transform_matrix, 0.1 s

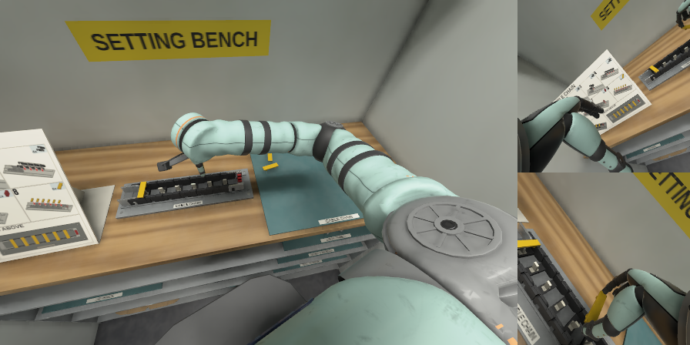R 494 -82 116, -1 0 -100, 99 -14 -1, 35, tips 12 5 105, 13 69 105, 6 37 53. L 323 341 264, -1 1 -100, -100 -1 1, 81, tips 13 10 103, 18 -89 104, 3 -90 105. Base. Head -29 47. Camera 107 -37 541, 53 -33 -78, -48 -87 4
right matrix: 0.145 0.989 -0.006 0.494 0.989 -0.145 0.000 -0.082 0.000 -0.006 -1.000 0.116; gripper: 0.035; thumb: 0.012 0.005 0.105; index: 0.013 0.069 0.105; middle: 0.006 0.037 0.053
left matrix: 0.010 -1.000 -0.007 0.323 -1.000 -0.010 0.006 0.341 -0.006 0.007 -1.000 0.264; gripper: 0.081; thumb: 0.013 0.010 0.103; index: 0.018 -0.089 0.104; middle: 0.003 -0.090 0.105
base: 0.000 0.000 0.000
head: -0.506 0.821

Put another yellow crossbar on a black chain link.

right matrix: 0.214 0.977 0.001 0.509 0.977 -0.214 0.004 -0.017 0.004 0.000 -1.000 0.116; gripper: 0.020; thumb: 0.013 0.022 0.104; index: 0.014 0.056 0.103
left matrix: 0.010 -1.000 -0.007 0.323 -1.000 -0.010 0.003 0.341 -0.003 0.007 -1.000 0.264
